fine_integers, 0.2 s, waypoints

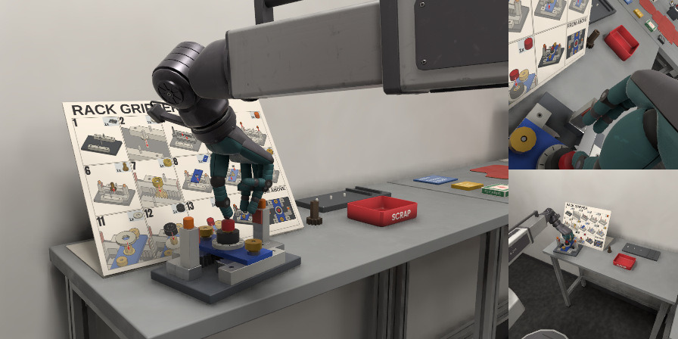R 701 5 102, 0 0 -100, 6 -100 0, 30, tips 15 25 122, 23 70 123, 7 70 123, -9 31 78, -18 33 70. Camera 165 490 280, 71 -69 -16, -70 -72 -1
70109,457,10206,-31392,-942,-8,2957,1474,2535,12173,2319,6982,12256,655,7002,12306,-908,3149,7820,-1825,3251,6983

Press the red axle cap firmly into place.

70110,475,9730,-31401,-940,-28,2963,1469,2532,12256,2316,6988,12263,658,6994,12308,-829,3101,7757,-1757,3235,6983
